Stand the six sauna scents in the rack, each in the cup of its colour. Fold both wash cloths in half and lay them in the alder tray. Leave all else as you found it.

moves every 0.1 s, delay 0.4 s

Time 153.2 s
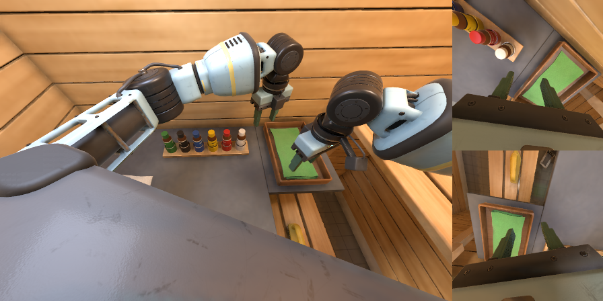C554 R551591304500600500410500456055e614544255 L530592348500600500590500543055e462548323 E520554

B488496586
R501500499500500500500 B488496586
B489496585
L500500500 B489496584
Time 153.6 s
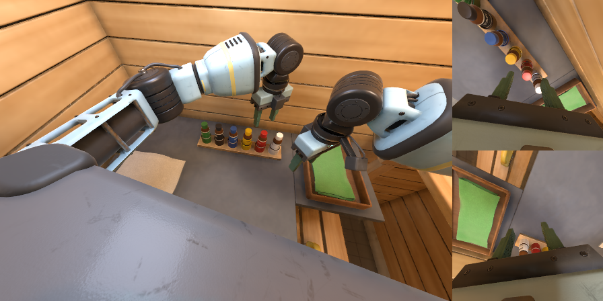C554 R551592304500600500410500456055e615544255 L530592348500600500590500543055e462548323 E520554

B489496582
B489497581
B489497578
B490497575
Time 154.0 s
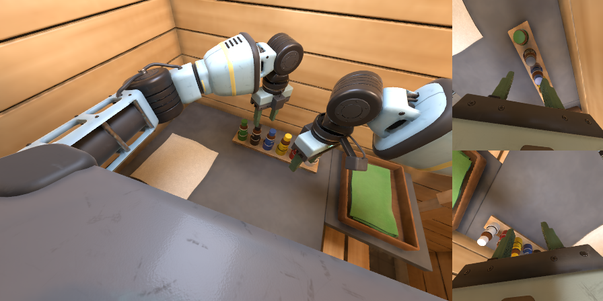C554 R551591304500600500410500456055e614544255 L530592348500600500590500543055e462548323 E520554

B490497570
B491497567
B491497563
B492497558
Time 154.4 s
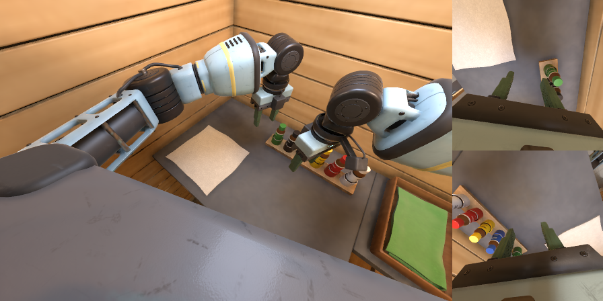C554 R551591304500600500410500456055e613544258 L531592348500600500590500543055e459548321 E520554

B493498552
B494498547
B494499541
B495499535
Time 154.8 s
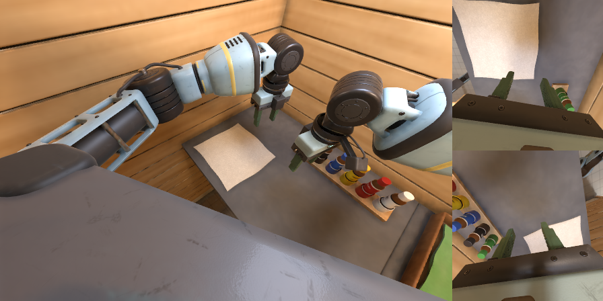C554 R551592304500600500410500456055e614544256 L530592348500600500590500543055e461548322 E520554

B496499529
B497499523
B498499516
B499500509
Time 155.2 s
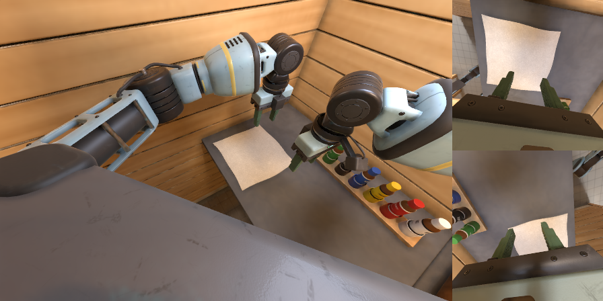C554 R551592304500600500410500456055e613544258 L531592348500600500590500543055e459548321 E520554

hold
hold
hold
R500501500 L500501500
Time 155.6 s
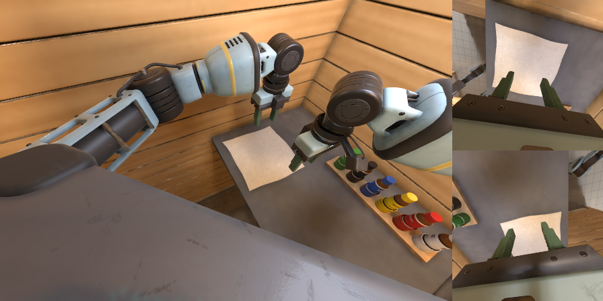C554 R551592304500600500410500456055e613544258 L530592348500600500590500543055e459548321 E520554

R499503501 L500503501
R498507503 L499507503
R498510504 L498510505
R498513505 L497513506
R497516507 L497516507
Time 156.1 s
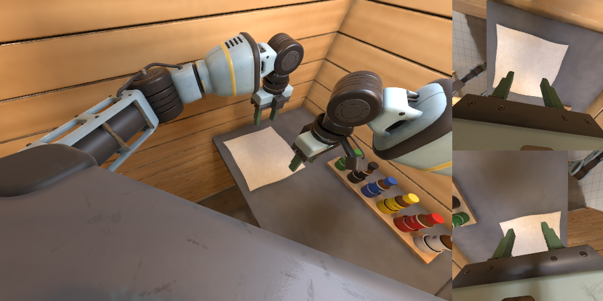C554 R551592304500600500410500456055e613545258 L530592348500600500590500543055e459548321 E520554

R497520509 L497520509
R496523511 L496523510
R495526512 L496526511
R494528512 L496529512
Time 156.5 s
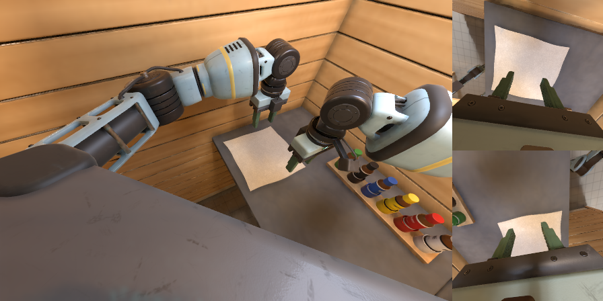C554 R550596306500600500410500456055e612547259 L530596349500600500590500543055e459550321 E520554

R495530511 L496530512500501500500
R496530509 L496529510
R497529507e492511504 L497528507
R498526505 L498526504
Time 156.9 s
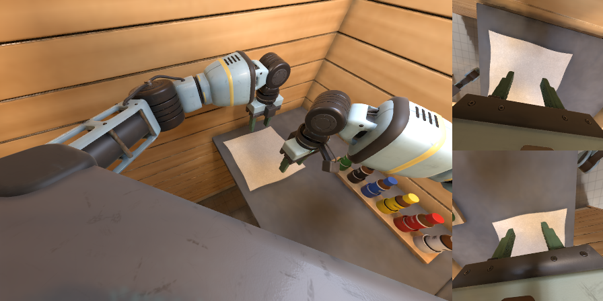C554 R548605310500600500410500456055e608552261 L528606354500600500590500543055e459554320 E520554

R498523503 L499523503
R499519501 L500519501
R500516500 L500515500
R501512501 L500512500e503501498
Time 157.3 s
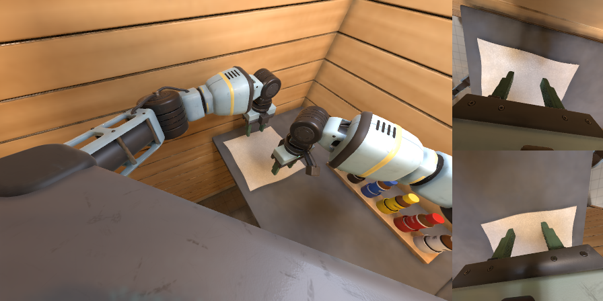C554 R546618314500600500410500456055e604558263 L527618358500600500591500542055e460559318 E520554

R500508500 L500509500e503500499
R500505500 L500504501
L499503500
hold
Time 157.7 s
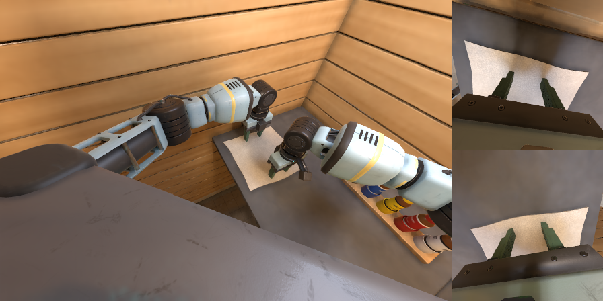C554 R546627315500600500410500456055e603562263 L526627358500600500591500543055e462563317 E520554

L500500500
hold
hold
R500501500 L500501500
